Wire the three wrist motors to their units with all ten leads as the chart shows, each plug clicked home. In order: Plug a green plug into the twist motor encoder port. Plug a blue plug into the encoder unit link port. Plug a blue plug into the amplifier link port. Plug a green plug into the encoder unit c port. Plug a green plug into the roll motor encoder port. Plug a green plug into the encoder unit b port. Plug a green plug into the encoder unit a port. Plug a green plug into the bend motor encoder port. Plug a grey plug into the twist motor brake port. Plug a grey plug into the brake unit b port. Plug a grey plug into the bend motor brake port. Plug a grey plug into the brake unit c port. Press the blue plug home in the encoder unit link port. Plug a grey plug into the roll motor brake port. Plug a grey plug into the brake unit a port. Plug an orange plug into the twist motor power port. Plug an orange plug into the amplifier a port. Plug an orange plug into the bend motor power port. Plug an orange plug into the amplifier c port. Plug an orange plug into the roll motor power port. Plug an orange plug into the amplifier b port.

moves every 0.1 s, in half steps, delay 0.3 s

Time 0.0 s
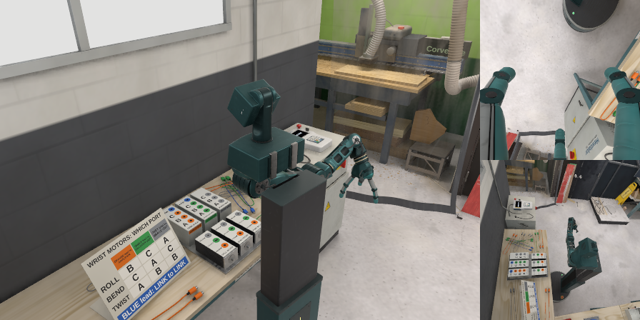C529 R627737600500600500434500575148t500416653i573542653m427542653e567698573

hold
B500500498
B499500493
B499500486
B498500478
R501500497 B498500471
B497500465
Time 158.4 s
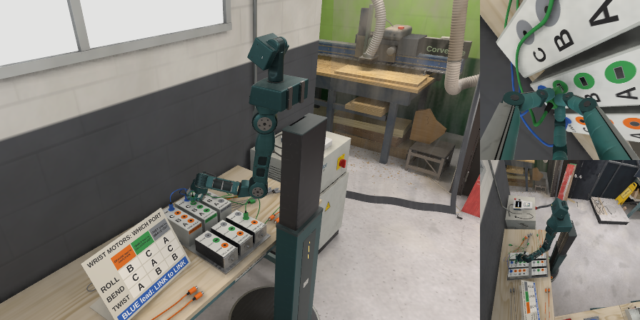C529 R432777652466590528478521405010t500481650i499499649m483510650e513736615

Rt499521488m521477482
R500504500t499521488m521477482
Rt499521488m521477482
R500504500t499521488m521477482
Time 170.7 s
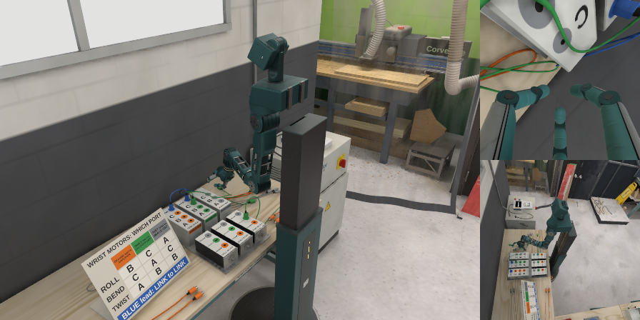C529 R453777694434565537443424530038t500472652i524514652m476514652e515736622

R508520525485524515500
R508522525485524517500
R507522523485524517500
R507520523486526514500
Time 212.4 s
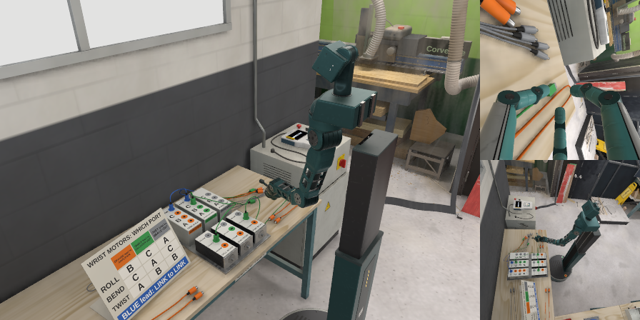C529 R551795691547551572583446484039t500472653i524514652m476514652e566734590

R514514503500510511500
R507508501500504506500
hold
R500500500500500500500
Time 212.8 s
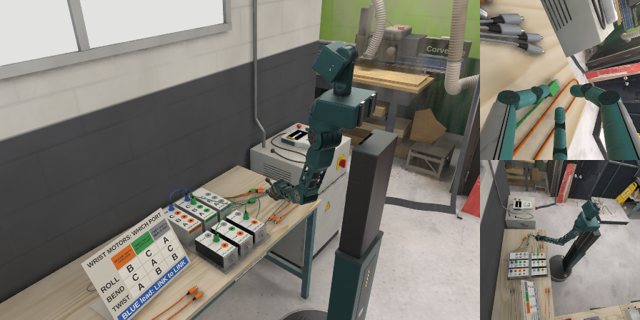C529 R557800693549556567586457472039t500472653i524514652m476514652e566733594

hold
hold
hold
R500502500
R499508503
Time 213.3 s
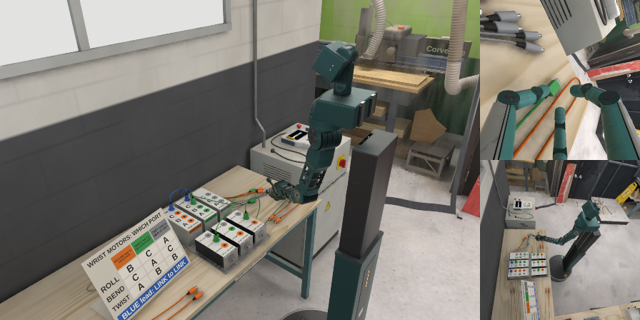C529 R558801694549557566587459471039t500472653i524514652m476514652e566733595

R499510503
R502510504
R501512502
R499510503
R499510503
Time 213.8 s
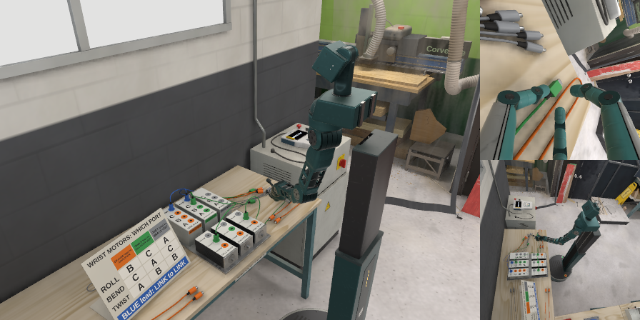C529 R557803694549557566587459471039t500472653i524514652m476514652e566732596

R501510502
R501510502
R501510502
R503506503
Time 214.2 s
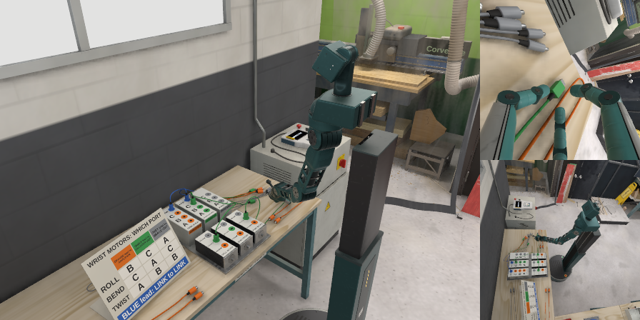C529 R558805695549557566587459471039t500472653i524514652m476514652e565732598

R506504504
R506502508
R506500510
R508500510
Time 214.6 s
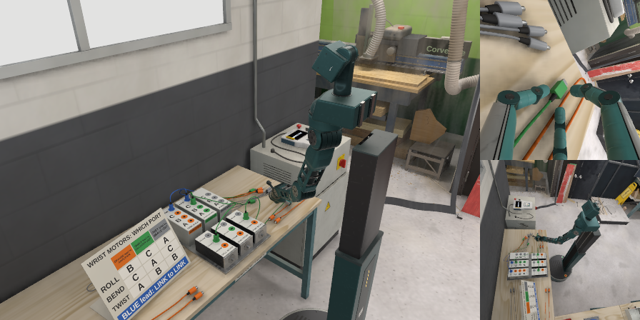C529 R558807695549557566587459471039t500472653i524514652m476514652e564731600

R508502508
R506502508
R506502508
R506500508
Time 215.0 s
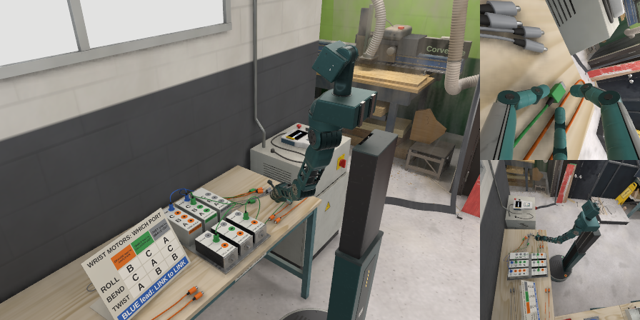C529 R560807697549557566587459471039t500472653i524514652m476514652e565730602

R506502508
hold
R501504502
hold
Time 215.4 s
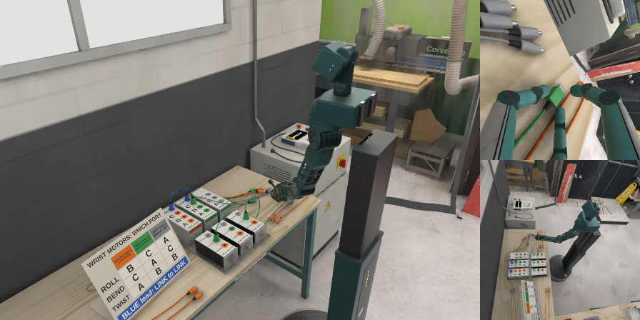C529 R561807699549557566587459471039t500472653i524514652m476514652e564729604

R499504498
hold
R500500500
hold
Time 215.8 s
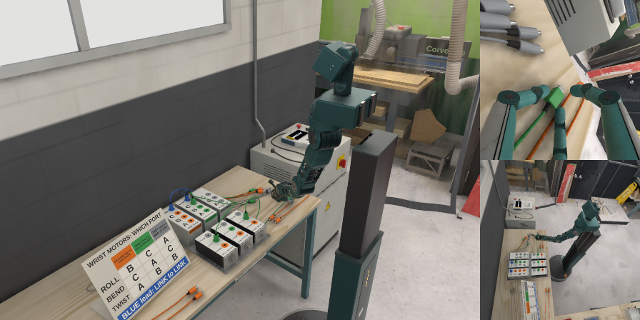C529 R561808699549557566586459471039t500472653i524514652m476514652e564729605

hold
hold
hold
hold
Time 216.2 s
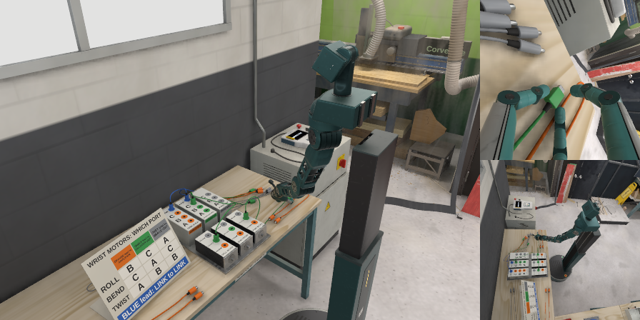C529 R561808699549557566587459471038t500472653i524514652m476514652e564729605

Rt500502500m501500501
Rt500505500i497498501m504498501
Rt500505500m504498500
Rt500505500i496498500m505497500
Rt500505500i495497500m505497500
Rt500505500i495497500m505497500
Rt500501500i495497500m501499500
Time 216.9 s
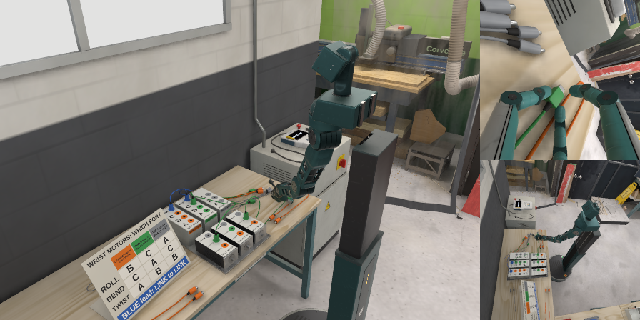C529 R561808699549557566587459471033t500476653i522513653m479512653e564729605

Ri495497500
Ri495497500
Rt500500499i495497500m501500499
Ri495497500
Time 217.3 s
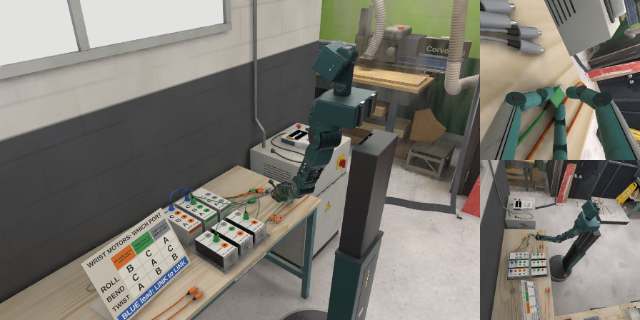C529 R561808699549557566587459471024t500479653i517510653m481511654e564729605

Ri495497499
Ri494497499
Ri495497500
Ri497499500m502499499
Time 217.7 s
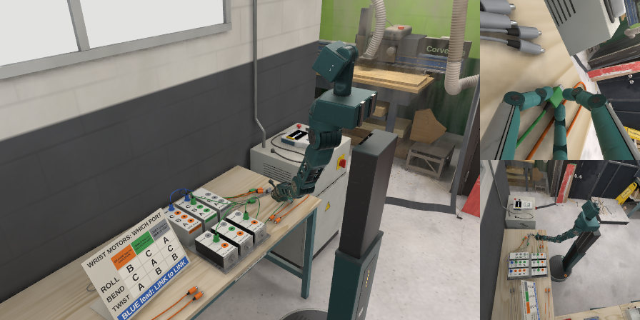C529 R561808699549557566587459471021t500478653i511506653m481511653e564729605

Rt500508497i492496495m511494495
Rt500516492i483490486m521488488
Rt500523488i477487479m528484481
Ri484491485m527485482
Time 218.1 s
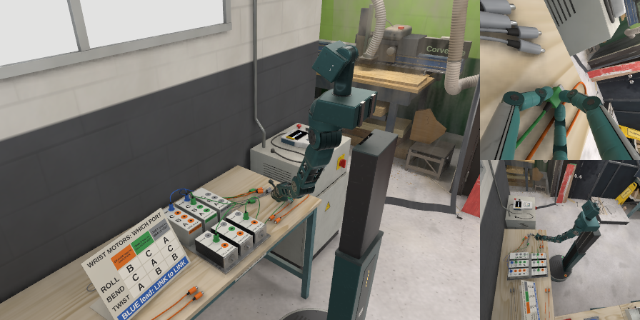C529 R561808699549557566587459471017t500478653i506503653m481511653e564729605

Rt500520490i488493490m525485484
Rt500515493i495497497m519489489
Rm519488489
R499494498i496498498m519488489
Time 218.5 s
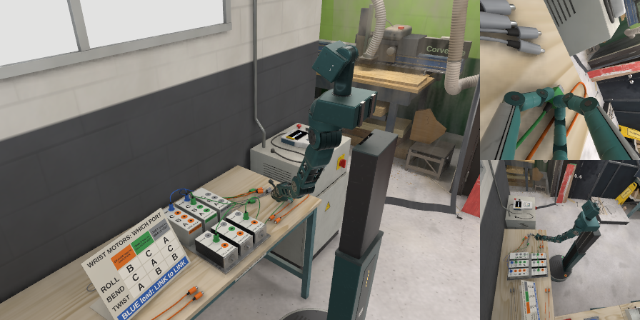C529 R561808699549557566587459471011t500481652i497498645m483510652e564729605

R499488498m519488489
R500478500m519488489
R500472500i497498498m519487489
R500468500m519487488
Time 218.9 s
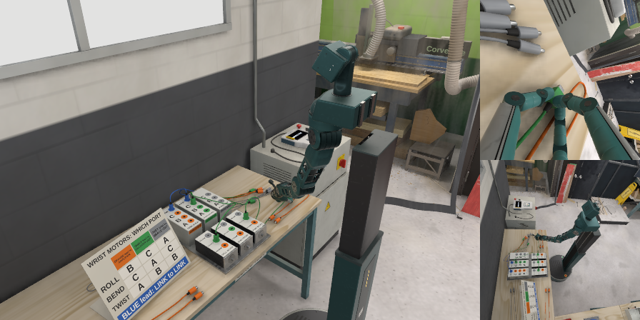C529 R561807699549557566587459471012t500480652i496498645m483510652e564729605

R500468500m519487488
R500478500m519487488
Rm519486488
Ri498498499m519486488
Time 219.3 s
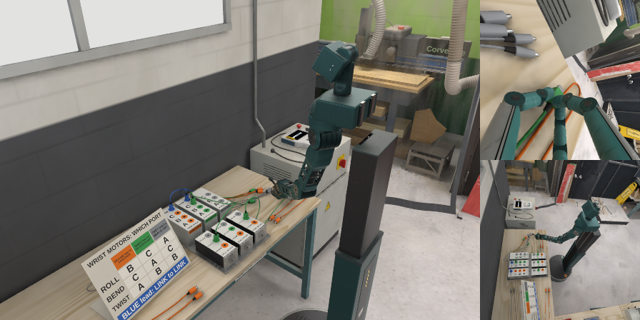C529 R561802699549557566587459471012t500480652i496498646m483510652e566731600

Rm519486488
Rm519486488
R497498499499498498500m518486488
R490494498500494494500i498498499m518485488
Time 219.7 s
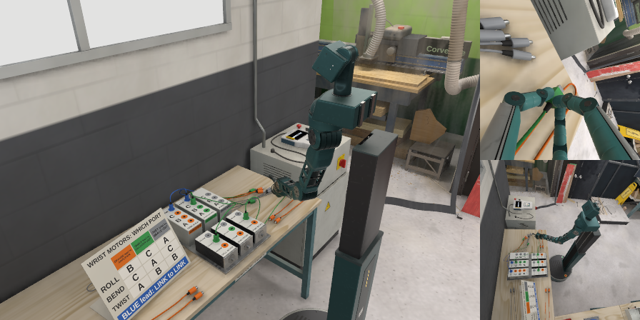C529 R561799699549557566587459471012t500480652i496498646m483510652e566732599

R481488497500488489500t499516492i498499499m518485488
R472480496501482482500i499499499m518485488
R468474496500480480500i499499499m518485488
R464472496502478478500t499516492i499499499m518485488
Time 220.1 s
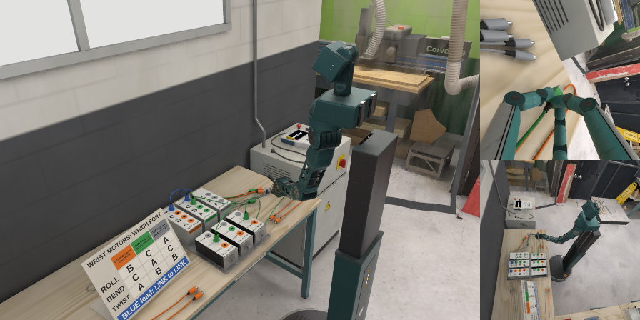C529 R560798699549556567586456474012t500480652i496498646m483510652e566732598

R463474494502476478500t499516492m518484488
R462474492501478476500t499516492i499499500m518484488
R462472492501478476500t499516492m518484488
R462472492502478478500t499516492i500499500m518484487
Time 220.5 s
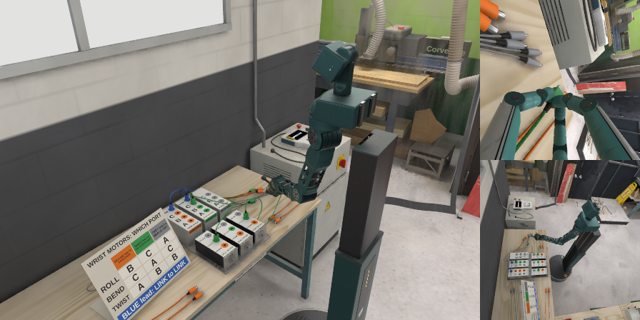C529 R552793698546548575582444486012t500480652i497498646m483510652e565732596

R464474491502478478500t499516492i500499500m518484488
R464474491501478476500t499516492i500499500m518484487
R463472489501478476500i500499500m518483487
R463472489503478477500t499517491i500499500m518483487
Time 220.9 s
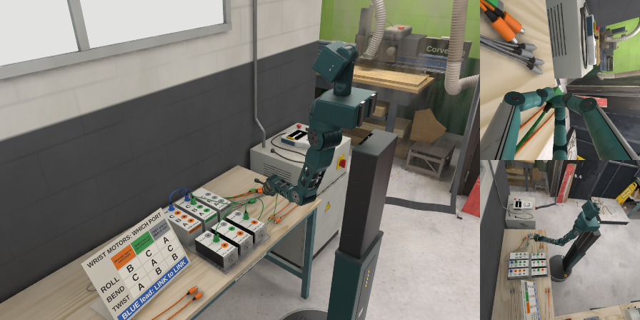C529 R544787697540540582572431499012t500480652i497498646m483510652e564733593

R464472491503480477500t499517491i501499500m518483487
R464472491503480475500t499517491m518483487
R464472491503478475500t499517492i501500501m518483487
R467472488503478477500t499517492i501499501m518483487
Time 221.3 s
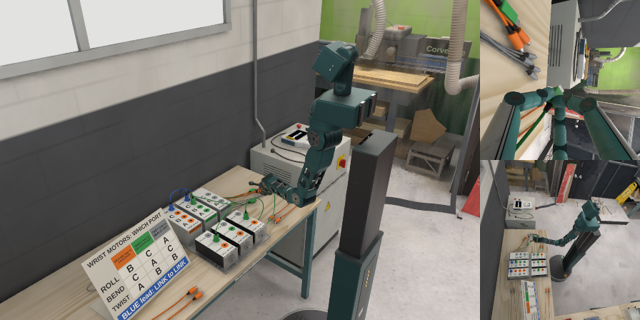C529 R536781695532532589558419508012t500481652i497498646m483510652e563734590

R466472486503480477500t499517491i500499500m519482486
R464474487503480475500t499518491i499498499m519482486
R462474487504480474500t499518490i498498498m520482485
R463474489505480476500t499519490i498498499m520481485
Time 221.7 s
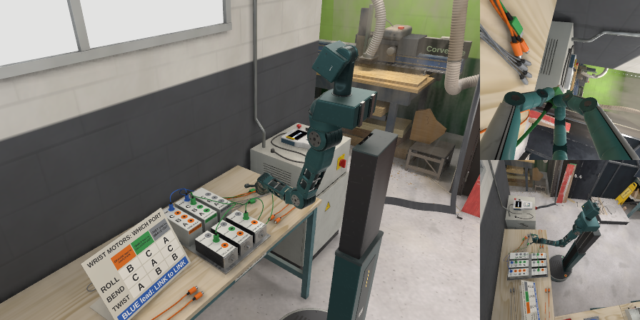C529 R529775692523525594541410514011t500481652i497499647m483510652e562734589

R465474489503480477500t499519490i498498499m521481485
R464476487503480477500t499520489i498498498m521481484
R464476487504480474500t499520489i497498498m522481484
R463476485504480474500t499520489i498498498m522480483
